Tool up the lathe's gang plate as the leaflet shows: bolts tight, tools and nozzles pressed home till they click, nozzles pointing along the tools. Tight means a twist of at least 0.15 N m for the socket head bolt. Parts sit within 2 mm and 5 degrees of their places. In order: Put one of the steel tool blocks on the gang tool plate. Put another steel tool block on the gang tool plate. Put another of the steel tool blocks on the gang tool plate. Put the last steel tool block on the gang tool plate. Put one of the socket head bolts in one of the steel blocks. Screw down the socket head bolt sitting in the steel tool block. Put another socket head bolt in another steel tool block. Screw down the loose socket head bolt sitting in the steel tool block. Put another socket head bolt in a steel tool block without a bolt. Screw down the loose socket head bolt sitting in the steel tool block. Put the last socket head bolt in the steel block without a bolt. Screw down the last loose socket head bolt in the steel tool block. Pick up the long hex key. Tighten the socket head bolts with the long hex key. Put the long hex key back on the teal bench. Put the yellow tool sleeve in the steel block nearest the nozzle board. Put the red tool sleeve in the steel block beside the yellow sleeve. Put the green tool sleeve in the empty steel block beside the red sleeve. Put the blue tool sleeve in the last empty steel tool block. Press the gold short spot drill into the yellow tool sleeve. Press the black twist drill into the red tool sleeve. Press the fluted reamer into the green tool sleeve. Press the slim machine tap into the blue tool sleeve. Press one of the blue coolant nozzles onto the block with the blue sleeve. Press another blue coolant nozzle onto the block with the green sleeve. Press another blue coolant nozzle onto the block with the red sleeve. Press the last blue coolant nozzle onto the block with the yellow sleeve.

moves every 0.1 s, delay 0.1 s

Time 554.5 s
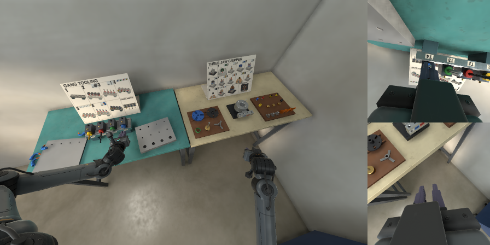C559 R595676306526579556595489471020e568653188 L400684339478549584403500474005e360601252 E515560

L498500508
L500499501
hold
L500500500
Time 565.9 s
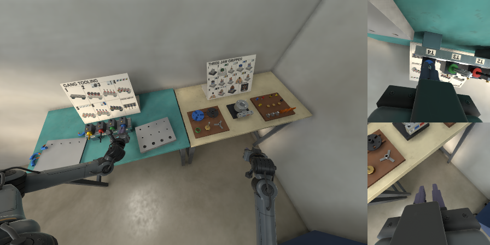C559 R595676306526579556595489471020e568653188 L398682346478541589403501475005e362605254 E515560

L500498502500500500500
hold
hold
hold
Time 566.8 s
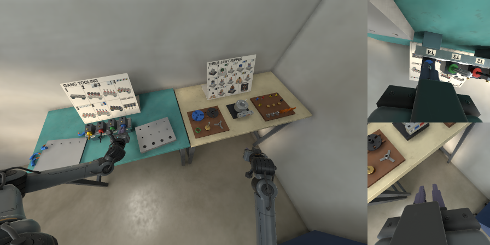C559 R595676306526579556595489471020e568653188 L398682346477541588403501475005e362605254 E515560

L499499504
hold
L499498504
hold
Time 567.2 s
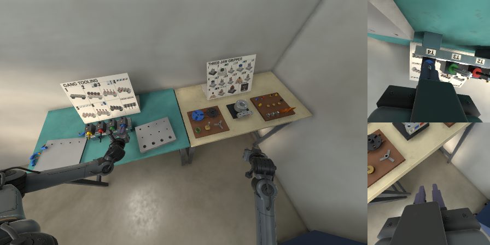C559 R595676306526579556595489471020e568653188 L398682346478541589403501475005e362605254 E515560

L498497504
hold
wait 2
L499498505
L498498505
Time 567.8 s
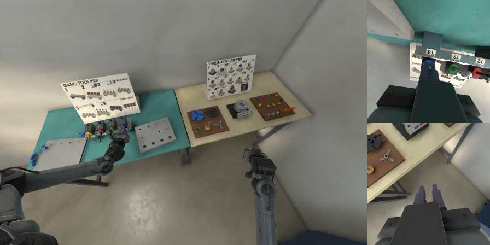C559 R595676306526579555595489471020e568653188 L398682346478541588403501476005e362604253 E515560

L497498504
L497497504
L498497505
L499497505
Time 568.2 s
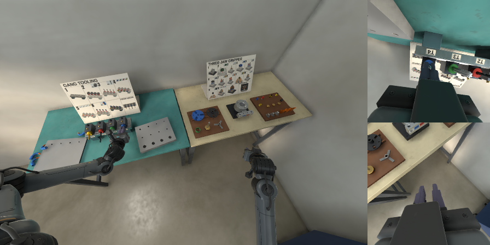C559 R595676306526579556595489471020e568653188 L398682346478541589403501476005e362604253 E515560

hold
L499498505
L500499505
hold
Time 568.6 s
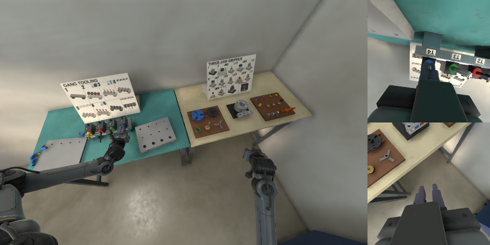C559 R595676306526579555595489471020e568653188 L398682346478541588403501475005e362604254 E515560

L499499505
L499500504
L498501504
L498500504
hold
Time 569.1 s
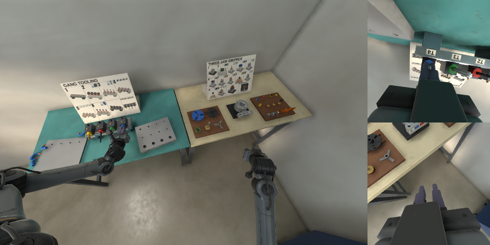C559 R595676306526579556595489471020e568653188 L398682346478540589403501475005e362605254 E515560

L497499503
L496499503
L496498503
L496497503
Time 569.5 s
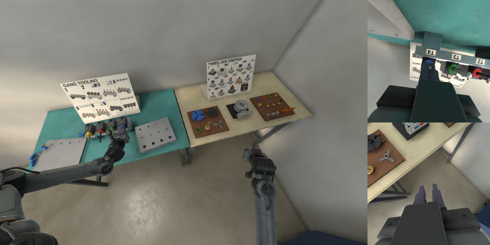C559 R595676306526579556595489471020e568653188 L398682346478541589403501476005e362604253 E515560

hold
L497496504
L498496504
L498495505
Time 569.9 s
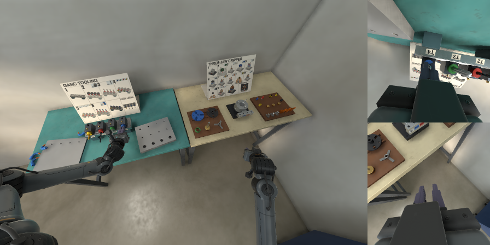C559 R595676306526579556595489471020e568653188 L398682346479541588403501476005e361604253 E515560

L499495505
hold
L500496506
L501496506
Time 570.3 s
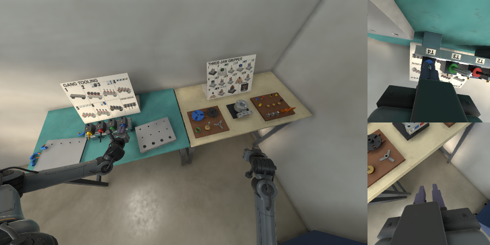C559 R595676306526579555595489471020e568653188 L398682346478542588403501476005e362604253 E515560

hold
L501498506
L502498507
L502499506
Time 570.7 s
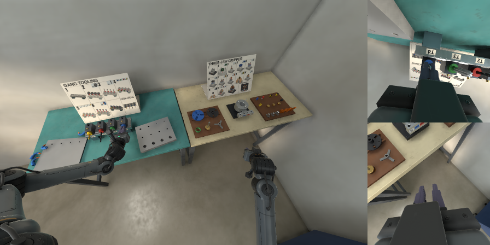C559 R595676306526579555595489471020e568653188 L398682346477541588403500475005e362604254 E515560

L502500506
L503500506
L502501505
L502502505
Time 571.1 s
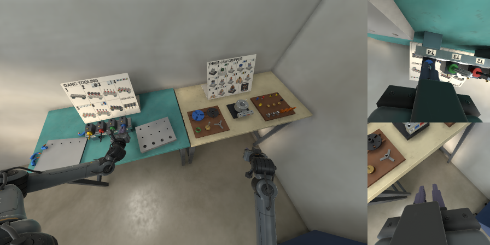C559 R595676306526579555595489471020e568653188 L399682346477540589403500475005e363605254 E515560

L501501504
L500500504
L500499503500501501500
L499497503
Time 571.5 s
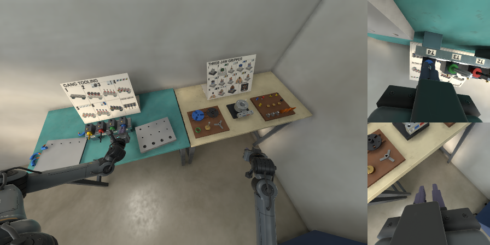C559 R595676306526579555595489471020e568653188 L398682346477540589403500475005e363605254 E515560

L499496503
L498496503
L498496504
hold
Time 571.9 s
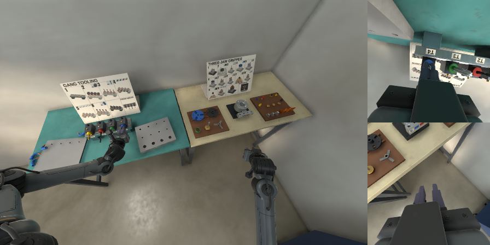C559 R595676306526579555595489471020e568653188 L398682346477541588403500475005e362604253 E515560

hold
L497496505
L496497505
L495496504
hold
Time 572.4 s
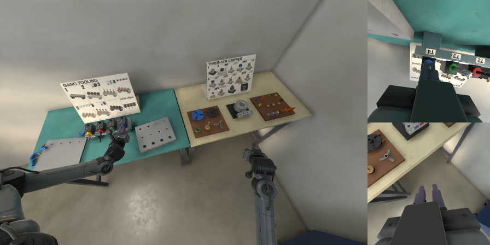C559 R595676306526579555595489471020e568653188 L398682346478541588403500476005e362604253 E515560

L494496504
L493495504
hold
L492494504
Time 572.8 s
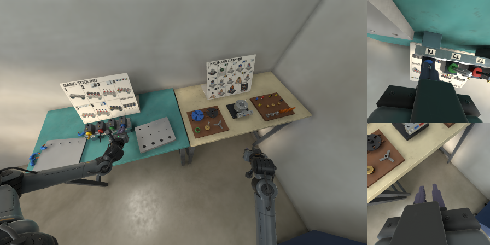C559 R595676306526579555595489471020e568653188 L398682346479542588403500477005e361603253 E515560

L491493504
L491492505
hold
L493493505502499501500
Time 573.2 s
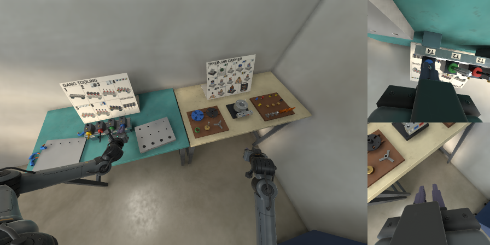C559 R595676306526579555595489471020e568653188 L398682346479542588403500477005e360602253 E515560

L494495506502500501500
L495495507501501501500
L495496508501501500500
L495495507
